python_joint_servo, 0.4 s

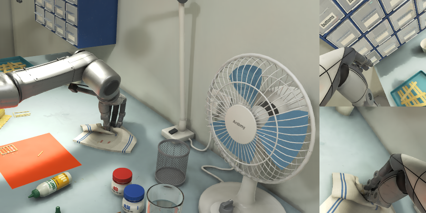R joints 45 60 -36 71 90 -59 -31, 735 -470 20, 2 2 -100, 79 61 3, 0, tips 16 38 135, 27 53 135, 9 55 136, -11 51 132. L joints 64 53 -38 121 56 -102 66, 647 190 270, 0 0 -100, -100 0 0, 104, tips 9 10 133, 25 -112 135, 7 -113 135, -11 -113 131. Torso joints 605. Camera 175 -1361 618, 58 68 -44, 79 -61 9
right.servo_j([0.779, 1.051, -0.620, 1.240, 1.568, -1.021, -0.544])
right.gripper.move(0.000)
right.move_thumb(0.016, 0.038, 0.135)
right.move_index(0.027, 0.053, 0.135)
right.move_middle(0.009, 0.055, 0.136)
right.move_ring(-0.011, 0.051, 0.132)
left.servo_j([1.124, 0.917, -0.667, 2.109, 0.980, -1.785, 1.147])
left.gripper.move(0.104)
left.move_thumb(0.009, 0.010, 0.133)
left.move_index(0.025, -0.112, 0.135)
left.move_middle(0.007, -0.113, 0.135)
left.move_ring(-0.011, -0.113, 0.131)
torso.move(0.605)

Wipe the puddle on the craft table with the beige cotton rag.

right.servo_j([0.788, 1.051, -0.613, 1.203, 1.582, -1.036, -0.579])
right.move_thumb(0.021, 0.078, 0.116)
right.move_index(0.018, 0.031, 0.124)
right.move_middle(0.005, 0.041, 0.128)
